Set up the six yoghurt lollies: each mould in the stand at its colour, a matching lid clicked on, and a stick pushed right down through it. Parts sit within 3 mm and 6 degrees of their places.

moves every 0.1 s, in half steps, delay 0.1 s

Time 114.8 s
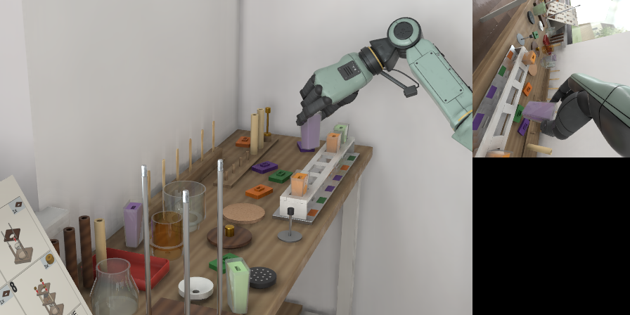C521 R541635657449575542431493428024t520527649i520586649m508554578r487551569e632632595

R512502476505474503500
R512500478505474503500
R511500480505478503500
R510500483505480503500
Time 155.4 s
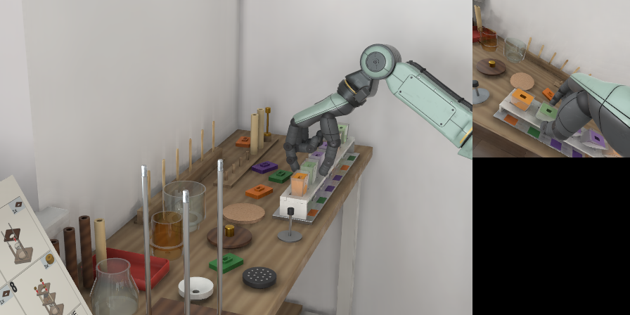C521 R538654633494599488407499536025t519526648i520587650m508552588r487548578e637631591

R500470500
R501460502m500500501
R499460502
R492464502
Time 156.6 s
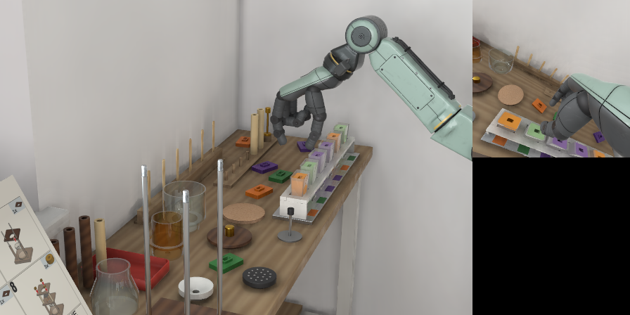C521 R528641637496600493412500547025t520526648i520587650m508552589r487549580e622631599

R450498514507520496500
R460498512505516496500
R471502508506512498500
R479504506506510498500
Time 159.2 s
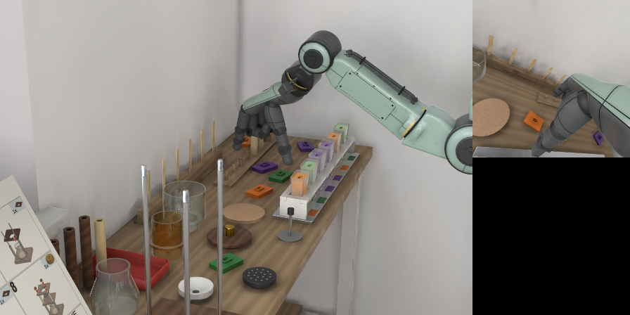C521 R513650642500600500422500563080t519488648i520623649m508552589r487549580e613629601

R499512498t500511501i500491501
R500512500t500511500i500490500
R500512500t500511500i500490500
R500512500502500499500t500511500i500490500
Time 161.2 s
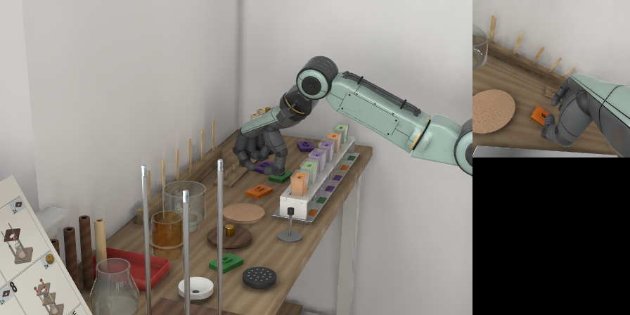C521 R512662641500600501422500563012t522534628i523577630m508552589r487549580e617630599

Rt500502500i500499500
Rt500501501i500502501m500500501r500500501
Ri500499500
R500504500i500499500
R502508501500502500500t500502499i500497499m500500498r500500499
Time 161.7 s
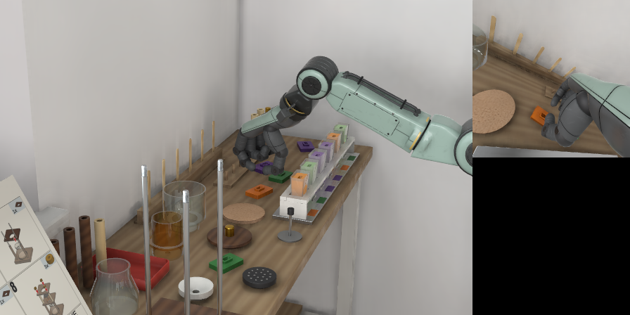C521 R512662641500600501422500563009t522536629i524576630m508552589r487548579e617630599

R502508501t500500499i499500500m500500501r500500501
R501508502t500502499i500498499m500500499r500500499
R501508502t500501500i500501500m500500501r500500501
R501508502m500500501
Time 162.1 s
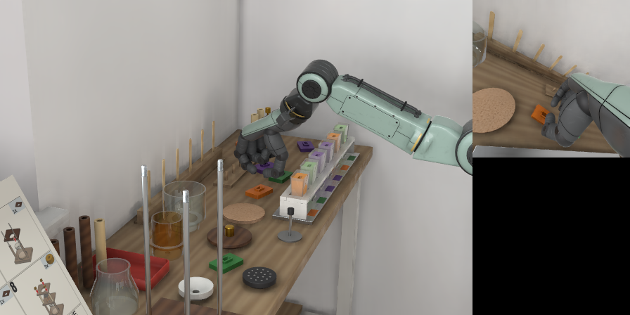C521 R513664642500600501423500563007t522537628i524574630m508552589r487549579e617630599

R501508502500502500500i500501501
R501508502
R501508502
R501508502
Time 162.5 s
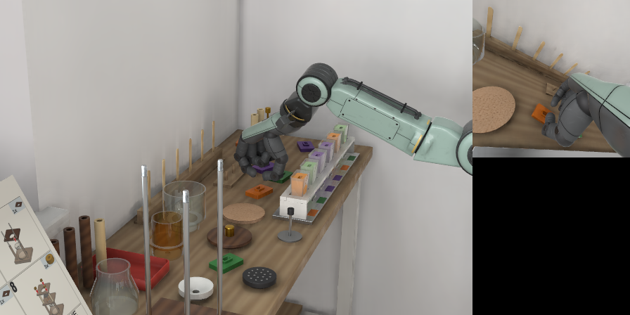C521 R513666642500600501423500564007t523538628i524576631m508552590r487548580e618630599

R501508502
R501508502
R501508502
R500510500
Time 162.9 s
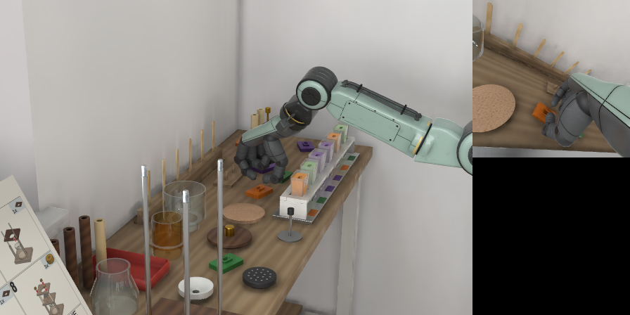C521 R513668643500600501423500564007t523538628i524576631m508552590r487548580e618630599

R500510500
R500508500
R500508500
R502510499
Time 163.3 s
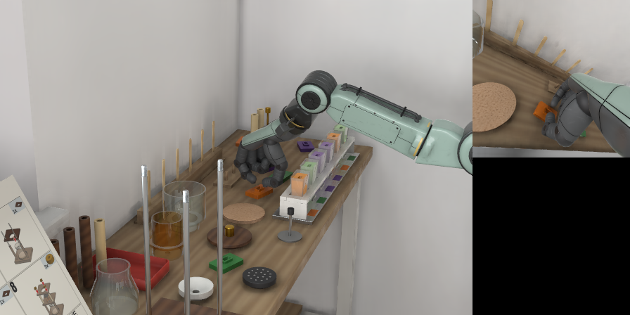C521 R513670643500600501423500564007t523538628i524576631m508552590r487548580e618630599

R502510499
R500508500
R500508500
R500510500
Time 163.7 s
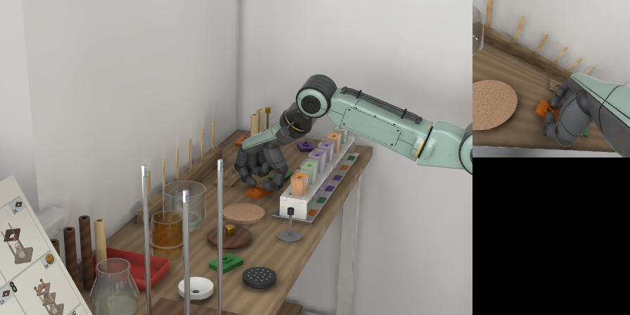C521 R513672643500600501423500564007t523538628i524576631m508552590r487548580e619630598

R502510499
R502498499
hold
hold
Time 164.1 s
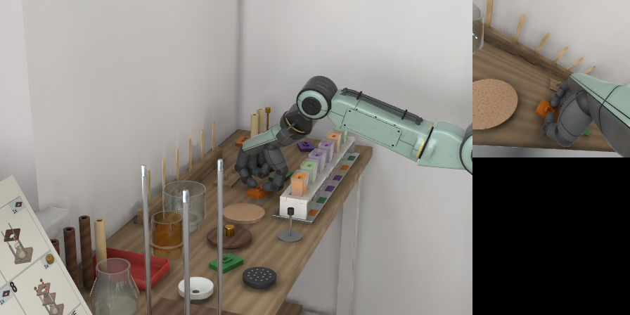C521 R513672643500600501423499564007t523538628i524575631m508552590r487548580e619630598

hold
R500500500
hold
hold
R500502500
hold
hold
R500504500
hold
Ri499500500
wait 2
Rt500501501i500499501
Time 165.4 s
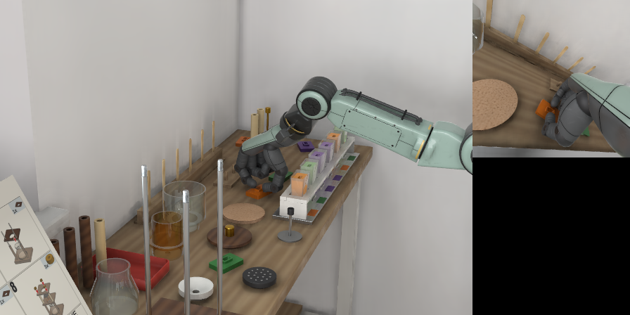C521 R513673643500600501423499564006t523538629i524574630m508552590r487548580e619630598

Rt499504501i500496501
hold
Rt500501500i501496501
Rt500498499i500495500
R500502500
Ri500495500
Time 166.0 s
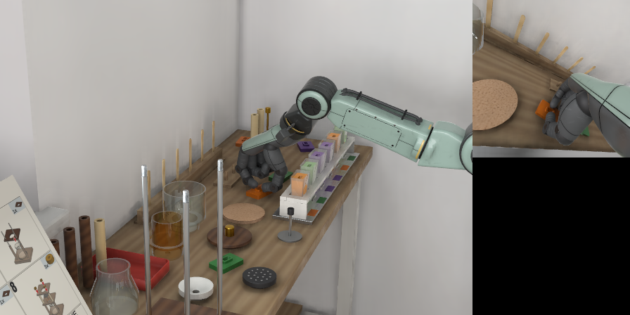C521 R513672643500600501423499564003t522540629i524570631m508552590r487548580e619630598

Rt500501500i500501500
R502502499t500504499i500499499m500500499r500500499
Rt501505499i501498499m500499496r500500496
R500502500
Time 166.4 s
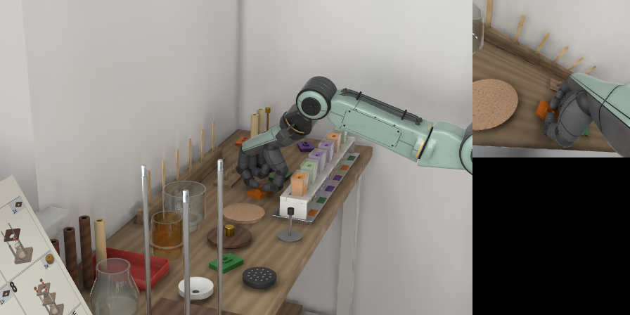C521 R513673643500600501423500564002t522539629i525568630m508552590r487548580e619630598

Rm500500496r500500496
Ri500497499m500500496r500500497
Rm500500496r500500497
Rm500500496r500500497
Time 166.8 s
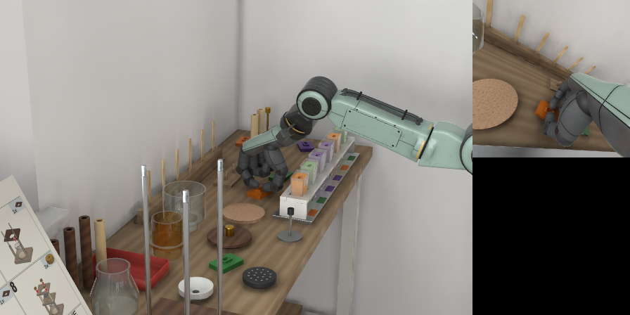C521 R513672643500600501423499564001t522539629i525567630m508552584r487549574e619630598

R500500500m500500496r500501497
R500496500
R500492500t500504498m500501498r500501498
R498486501
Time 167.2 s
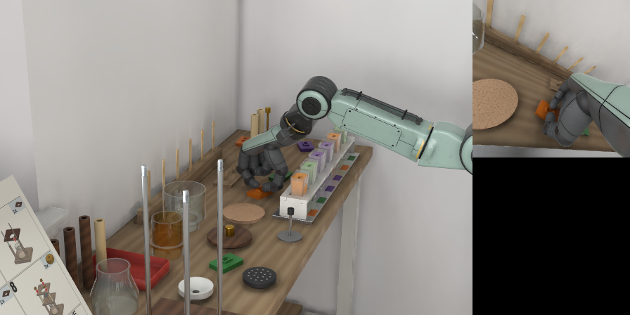C521 R513672642500600501423500564001t522539629i525568631m508552579r487549571e619630598

R500484500t500505498i501496498m500502499r500501498
R500486500
R500488500
hold
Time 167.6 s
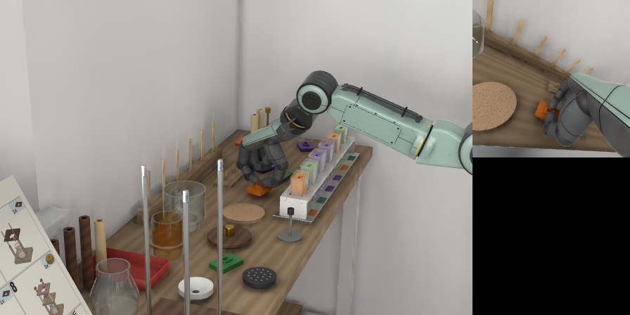C521 R513669642500600501423500564002t522540629i525568631m508554578r487550569e618630598

R500498500
hold
hold
R500490500
R500476500
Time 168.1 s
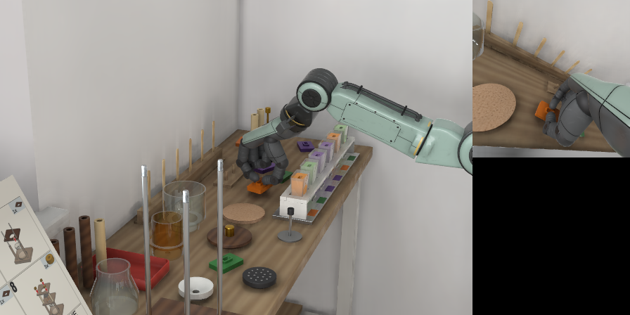C521 R513668642500600501423500564002t522540629i525568631m508554578r487551569e618630599

R500462500
R501452502
R501444502
R500442500
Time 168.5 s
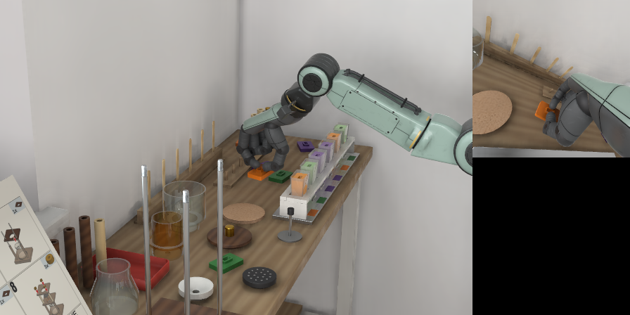C521 R513657643500600501423499564002t522540629i525568631m508554578r487551569e615630600

R501446498
R503450497
R508458491
R510468485498500501500
